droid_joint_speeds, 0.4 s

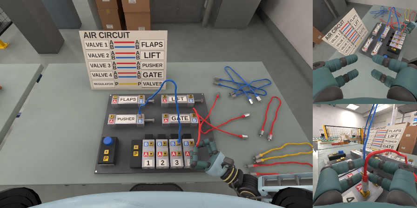R joints 37 69 -118 113 -120 -60 -118, 287 -131 936, 63 77 3, 77 -63 0, 5, tips 19 -8 110, 19 13 111, -19 13 109, -19 -14 109. L joints 59 120 -51 114 149 -66 19, 381 382 1241, 45 -60 -66, -86 -50 -13, 26, tips 19 21 109, 19 -21 109, -19 -21 109, -19 21 109. Torso joints 793. Base. Head 0 57. Camera 121 1 1479, 54 0 -84, 0 -100 0

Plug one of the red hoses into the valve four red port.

[0.00, 0.00, 0.00, 0.00, 0.00, 0.00, 0.00, 1.00, 0.000, 0.012, -0.010, 0.000, -0.016, -0.012, 0.000, -0.013, -0.010, 0.000, 0.014, -0.011, 0.00, 0.00, 0.00, 0.00, 0.00, 0.00, 0.00, 0.77, 0.000, 0.000, 0.000, 0.000, 0.000, 0.000, 0.000, 0.000, 0.000, 0.000, 0.000, 0.000, 0.000, 0.000, 0.000, 0.000, 0.00, 0.00]
